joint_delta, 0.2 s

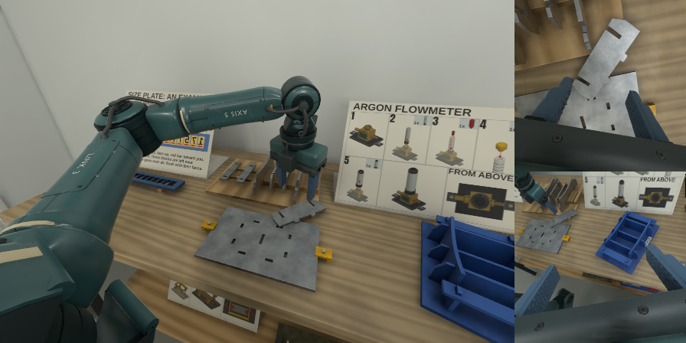R joints 104 78 -35 126 -60 90 24, 302 -239 327, 62 51 -60, 64 -77 1, 110. L joints 108 44 -91 100 -84 94 46, 489 197 106, 18 1 -98, -16 -99 -4, 69. Torso joints 261. Base. Head 34 28. Camera 105 51 366, 73 49 -48, 56 -83 0

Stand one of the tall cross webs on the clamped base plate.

L486487504455523515390507 B500500500
